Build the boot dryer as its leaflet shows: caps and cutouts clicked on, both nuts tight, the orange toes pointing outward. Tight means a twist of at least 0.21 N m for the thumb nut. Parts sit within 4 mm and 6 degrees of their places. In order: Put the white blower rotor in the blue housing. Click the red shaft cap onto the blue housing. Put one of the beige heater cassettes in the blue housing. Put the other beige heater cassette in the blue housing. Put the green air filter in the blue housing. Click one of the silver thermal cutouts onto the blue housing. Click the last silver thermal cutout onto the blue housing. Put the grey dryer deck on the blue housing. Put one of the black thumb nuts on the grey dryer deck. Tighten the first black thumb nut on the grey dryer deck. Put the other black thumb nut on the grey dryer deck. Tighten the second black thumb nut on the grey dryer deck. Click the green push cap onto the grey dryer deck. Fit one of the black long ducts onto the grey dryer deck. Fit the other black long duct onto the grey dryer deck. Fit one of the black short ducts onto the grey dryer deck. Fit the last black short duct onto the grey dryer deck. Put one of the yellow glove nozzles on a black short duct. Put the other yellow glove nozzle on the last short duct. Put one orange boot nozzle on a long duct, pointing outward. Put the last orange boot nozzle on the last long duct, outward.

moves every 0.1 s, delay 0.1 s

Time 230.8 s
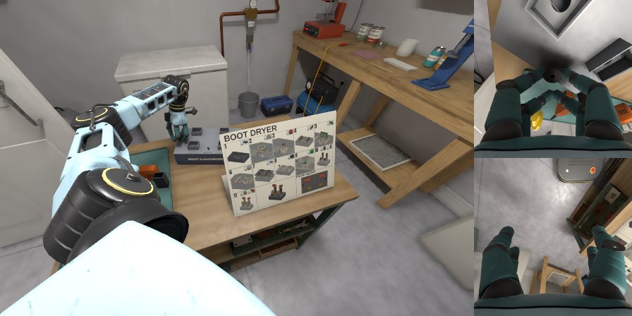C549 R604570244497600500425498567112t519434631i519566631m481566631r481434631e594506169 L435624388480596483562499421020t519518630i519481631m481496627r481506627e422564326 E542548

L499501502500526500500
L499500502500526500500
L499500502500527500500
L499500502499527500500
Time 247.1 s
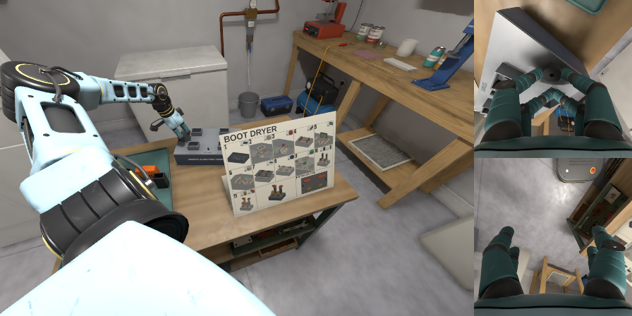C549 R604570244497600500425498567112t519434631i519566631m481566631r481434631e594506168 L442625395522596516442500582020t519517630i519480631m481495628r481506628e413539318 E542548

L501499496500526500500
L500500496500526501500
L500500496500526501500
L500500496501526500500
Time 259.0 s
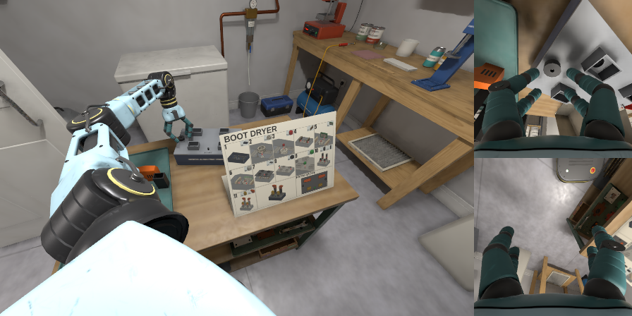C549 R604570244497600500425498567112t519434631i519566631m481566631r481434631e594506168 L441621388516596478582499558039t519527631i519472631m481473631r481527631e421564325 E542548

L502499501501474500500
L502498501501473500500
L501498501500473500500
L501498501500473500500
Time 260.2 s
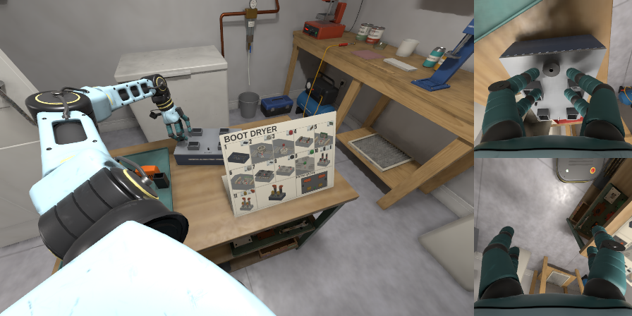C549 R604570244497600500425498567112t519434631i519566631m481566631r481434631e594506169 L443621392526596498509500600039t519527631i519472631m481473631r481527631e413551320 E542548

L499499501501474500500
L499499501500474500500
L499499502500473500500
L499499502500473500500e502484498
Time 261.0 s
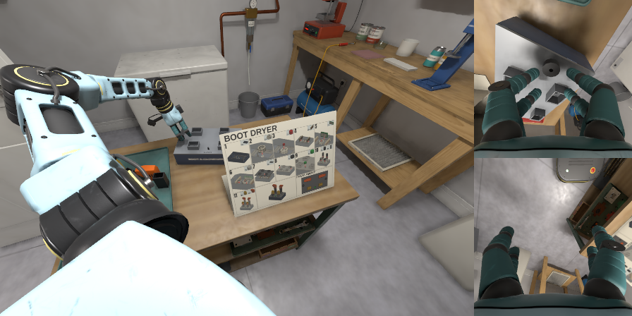C549 R604570244498600500425498567112t519434631i519566631m481566631r481434631e594506169 L442621394523597513453499588039t519527631i519472631m481473631r481527631e413539318 E542548

L498499500501474500500
L498498500501474500500
L498498500500474500500
L497498501500473499500
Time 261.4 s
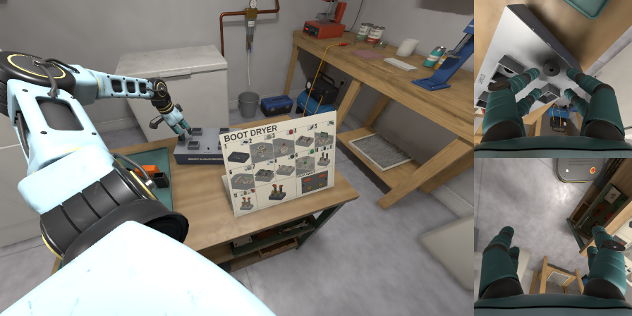C549 R604570244498600500425498567112t519434631i519566631m481566631r481434631e594506169 L441621395518597519430499571039t519527631i519472631m481473631r481527631e414535318 E542548

L497498500500473500500
L497498500500473500500
L497499499500474500500
L497499499500474500500
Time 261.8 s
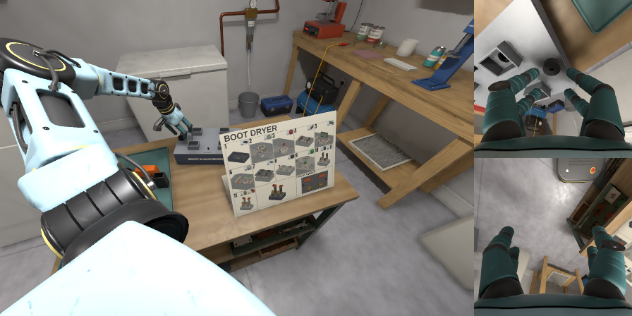C549 R604570244498600500425498567112t519434631i519566631m481566631r481434631e594506169 L440620396512596524412499548039t519527631i519472631m481473631r481527631e416531318 E542548

L497499499501474500500
L498499499500474500500
L497499499500473500500
L497499499500473500500
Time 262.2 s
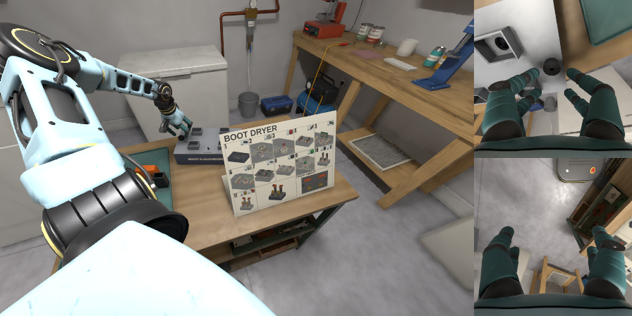C549 R604570244498600500425498567112t519434631i519566631m481566631r481434631e594506169 L439621396505596526402499521039t519527631i519472631m481473631r481527631e420527319 E542548

L497499499500473500500
L497500498500474500500
L497501498500474500500
L497503497500474500500
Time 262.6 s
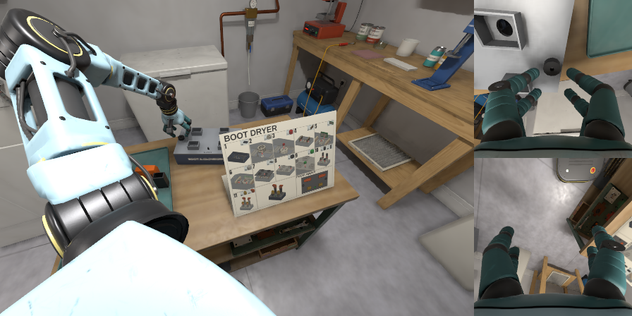C549 R604570244498600500425498567112t519434631i519566631m481566631r481434631e594506169 L438621396497597526400499492039t519527631i519472631m481473631r481527631e425523321 E542548

L497504497500474500500
L497505497500473500500e516498509
L498505497500474500500
L497504497500474500500
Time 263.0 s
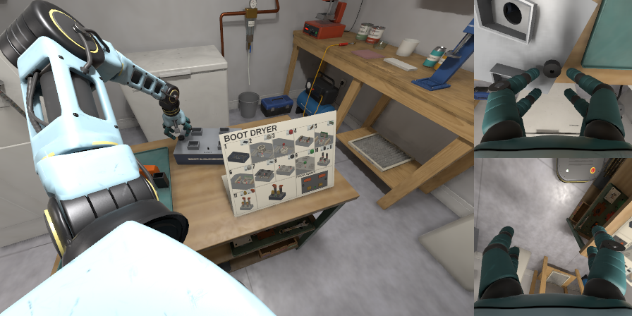C549 R604570244498600500425498567112t519434631i519566631m481566631r481434631e594506168 L436622396490597524407499464039t519527631i519472631m481473631r481527631e430521323 E542548

L497503497501474500500
L497502497501475500500
L498501497500481500500
hold
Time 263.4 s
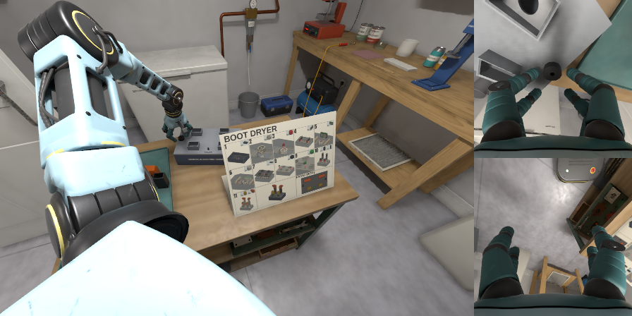C549 R604570244498600500425498567112t519434631i519566631m481566631r481434631e594506168 L435624395484596521420499440039t519527631i519472631m481473631r481527631e435521326 E542548

hold
hold
L500499499
hold
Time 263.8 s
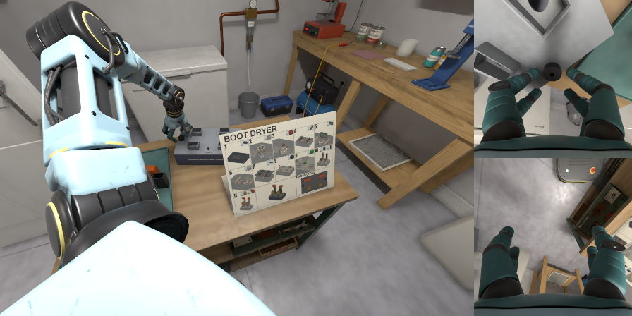C549 R604570244498600500425498567112t519434631i519566631m481566631r481434631e594506168 L435624395482597519427499432039t519527631i519472631m481473631r481527631e437521327 E542548

Lt500496500i500504500m500504500r500496500
hold
Lt500499500i500501500m500501500r500499500
L500499499t500495499i500508499m500508498r500492498
Lt500495500i500504500m500504500r500495500
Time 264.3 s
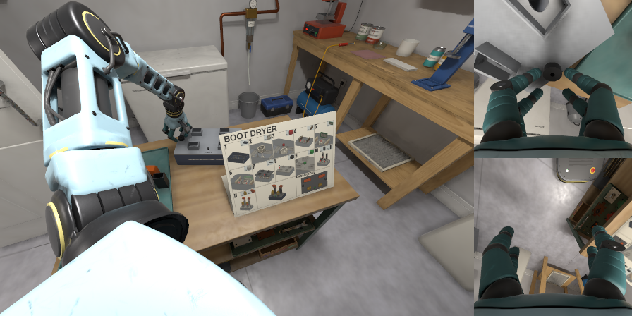C549 R604570244497600500425498567112t519434631i519566631m481566631r481434631e594506168 L435624395482597519427499432033t519524631i519475631m481476631r481524631e437521327 E542548

hold
Lt500496501i500498501m500503501r500497501
Lt500501500r500496500
Lm500504500r500496500
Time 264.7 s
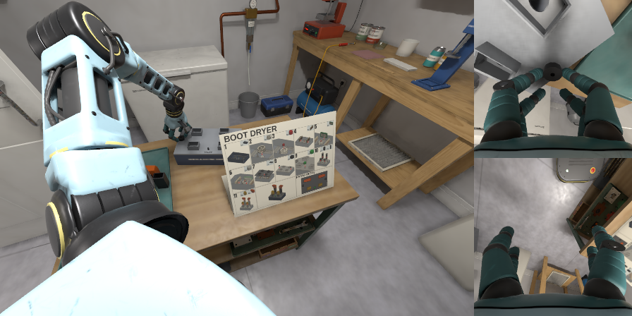C549 R604570244497600500425498567112t519434631i519566631m481566631r481434631e594506169 L435624395482597519427499432025t519520632i519478631m481481631r481518631e437521327 E542548

Lm500505500r500495500
Lm500505500r500496500
Lm500504500r500496500
Lm500505500r500496500
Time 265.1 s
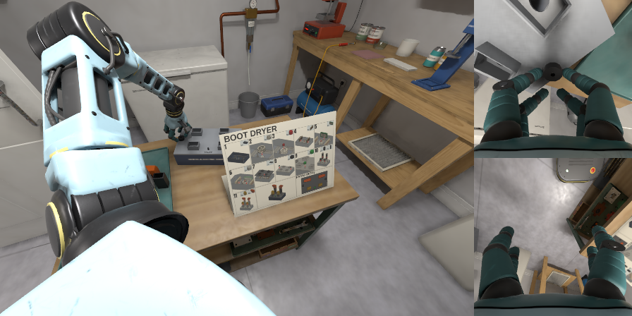C549 R604570244497600500425498567112t519434631i519566631m481566631r481434631e594506168 L435624395482597519426499432028t519521631i519477631m481486631r481514631e437521327 E542548

Lt500496499i500507498m500506498r500494498
Lt500487496i500520493m500517492r500483492
Lt500496500i500505500m500501500r500499500
L500499499501501500500t500496499i500507498m500504499r500496499
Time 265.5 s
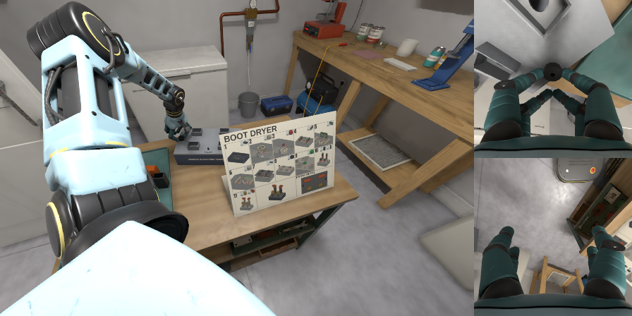C549 R604570244497600500425498567112t519434631i519566631m481566631r481434631e594506168 L435624395482597519426499432022t519519630i519480630m481494628r481506628e437521327 E542548

L501498500501508500500t500488495i500518493m500514493r500486493
L501499501500516500500t500480491i500530485m500525484r500475484
L501499501500522500500i500530485m500525484r500476484
L502498501500525500500t499480491i500530485r500476484
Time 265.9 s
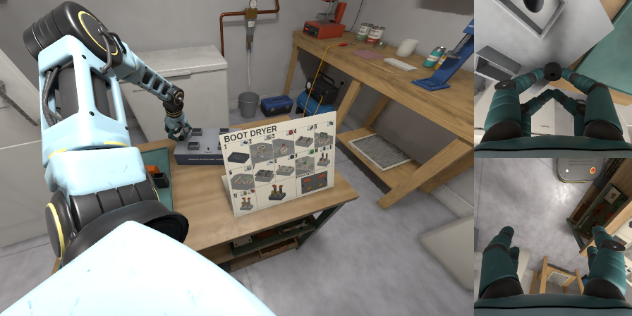C549 R604570244497600500425498567112t519434631i519566631m481566631r481434631e594506168 L435624395483596520420499439021t519518630i519481630m481495628r481505628e436521326 E542548

L502498501500527500500r500476485
L503499500500527500500
L503498500500527500500t500481492
L503498500501527500500
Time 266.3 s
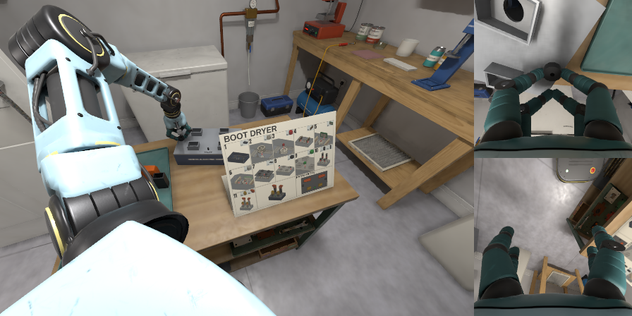C549 R604570244497600500425498567112t519434631i519566631m481566631r481434631e594506168 L436624396490597524407499464021t518517630i519481630m481495628r481505629e431523324 E542548

L503498500501527500500
L503498500500527500500
L503498499500527500500
L503498499500527500500
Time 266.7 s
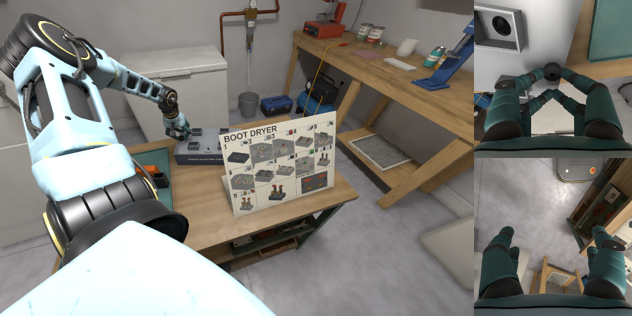C549 R604570244497600500425498567112t519434631i519566631m481566631r481434631e594506168 L437624396497596526401499489021t519517630i519481630m481495628r481505629e425525322 E542548

L503499499500526500500
L503499498500526500500
L502499498500527500500
L502499498500527500500
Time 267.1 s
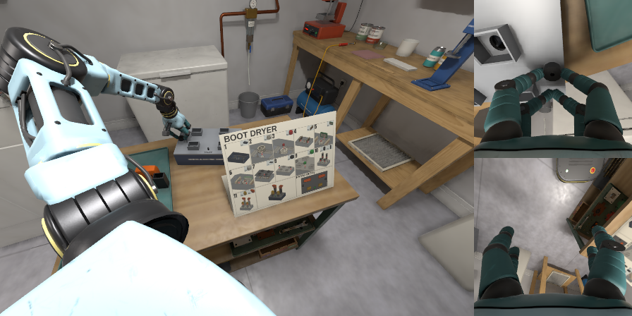C549 R604570244497600500425498567112t519434631i519566631m481566631r481434631e594506168 L439624396505596526402499521021t519517630i519481630m481495628r481505629e420529320 E542548

L502499498500527500500
L502498498501527500500
L502498498501527500500
L502498498500527500500
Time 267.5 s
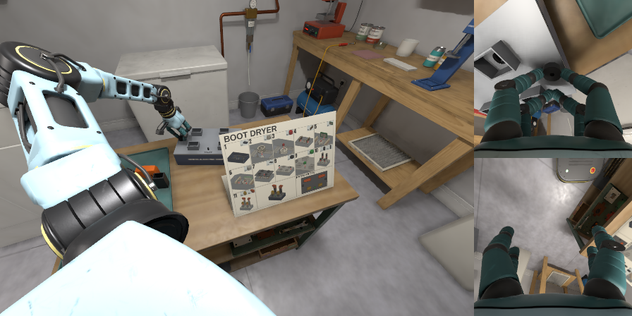C549 R604570244497600500425498567112t519434631i519566631m481566631r481434631e594506169 L440624396513596523413500549020t519517630i519480631m481495628r481505629e416533319 E542548

L502499498500527500500
L502499498500527501500
L502498497500527501500
L501499497500527500500
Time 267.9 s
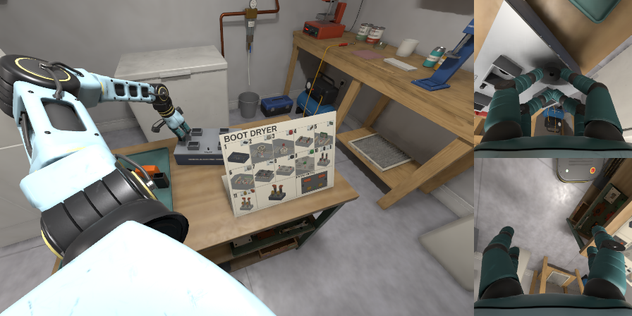C549 R604570244497600500425498567112t519434631i519566631m481566631r481434631e594506169 L442624395519596519430500572020t519517630i519480631m481495628r481505629e414537319 E542548

L501499497501527500500
L501499497501527500500
L501499497501527500500
L501499497500527500500
